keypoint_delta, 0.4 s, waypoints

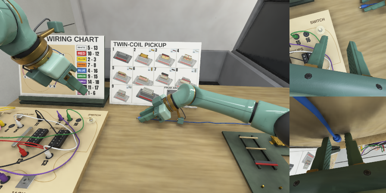R -9 405 448, -82 57 7, -9 0 -100, 25. L -192 205 346, 26 87 42, 85 0 -53, 35. Base. Head -12 34. Camera 418, 0 56 83, 100 0 0

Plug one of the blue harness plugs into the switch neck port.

R501501500497499474501499525 L500500500 B500500500
